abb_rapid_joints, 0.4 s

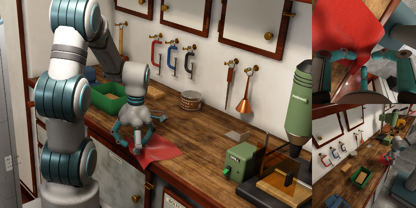R joints 53 -6 21 116 0 48 -143, 211 -368 13, 0 0 -100, 0 100 0, 47, tips 0 -33 161, 29 17 161, -29 16 161. Camera -757 428 758, 67 -62 -41, -66 -75 5
MoveAbsJ [53.1,-5.6,21.4,116.1,-0.1,48.3,-142.9], vmax, fine, tool0;
g_MoveTo 46.5;
Set_thumb [0.0,-33.3,160.9];
Set_index [28.6,16.6,160.7];
Set_middle [-28.6,16.3,161.1];

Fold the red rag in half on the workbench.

MoveAbsJ [49.0,-13.0,21.6,122.7,-6.3,45.0,-132.6], vmax, fine, tool0;
g_MoveTo 47.1;
Set_thumb [0.0,-33.2,160.9];
Set_index [28.6,16.5,160.9];
Set_middle [-29.3,16.9,161.8];
